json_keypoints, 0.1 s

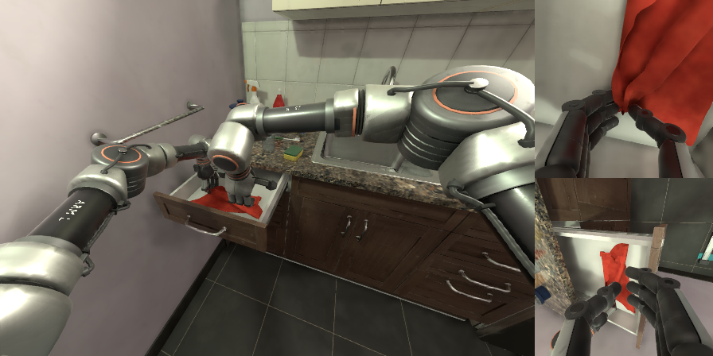R 538 148 251, 44 5 -90, -90 9 -43, 6, tips 0 -13 145, 23 11 147, 0 11 147, -23 11 146. L 748 397 66, 0 2 -100, -100 -2 0, 12, tips 0 15 144, 23 -15 146, 0 -14 146, -23 -13 146. Base. Head 9 36. Camera 136 14 620, 80 13 -59, 16 -99 0
{"right": {"points": [485.6, 141.9, 358.5, 549.7, 147.2, 256.4, 526.2, 149.5, 245.1], "thumb": [0.0, -12.5, 144.8], "index": [23.0, 10.9, 147.2], "middle": [0.0, 11.4, 147.1], "ring": [-23.0, 10.6, 146.5]}, "left": {"points": [747.5, 395.0, 186.0, 731.7, 396.8, 66.0, 763.4, 397.4, 66.1], "thumb": [0.0, 15.0, 144.3], "index": [23.0, -14.5, 145.7], "middle": [0.0, -14.4, 146.2], "ring": [-23.0, -13.4, 146.4]}, "base": [0.0, 0.0, 0.000], "head": [0.165, 0.633]}

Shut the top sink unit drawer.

{"right": {"points": [485.5, 141.8, 358.4, 549.7, 147.1, 256.3, 526.1, 149.4, 245.0], "thumb": [0.0, -12.8, 145.5], "index": [23.0, 10.8, 147.2], "middle": [0.0, 11.3, 147.1]}, "left": {"points": [749.0, 395.3, 189.0, 732.4, 397.0, 69.0, 765.6, 397.6, 69.1], "thumb": [0.0, 17.3, 144.5], "index": [23.0, -16.5, 146.7], "middle": [0.0, -15.9, 146.3], "ring": [-23.0, -14.9, 146.5]}}
